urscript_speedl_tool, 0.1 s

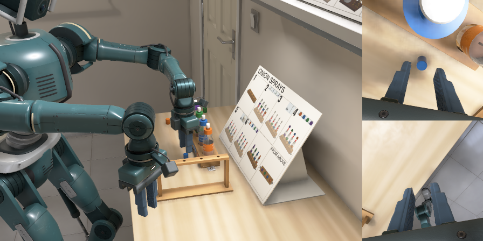R -97 558 723, 0 100 0, -54 0 -84, 24. L -12 674 1188, 0 100 0, 46 0 -89, 34. Base. Camera 1575, -2 44 90, 100 4 0

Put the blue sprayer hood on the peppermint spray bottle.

speedl(in_tool([0.000, 0.000, 0.000, 0.00, 0.00, 0.00]), a=5) # right
rq_move(200) # right
speedl(in_tool([-0.003, -0.004, 0.076, 0.00, 0.00, 0.00]), a=5) # left
rq_move(177) # left
set_base([0.000, 0.000, 0.00])
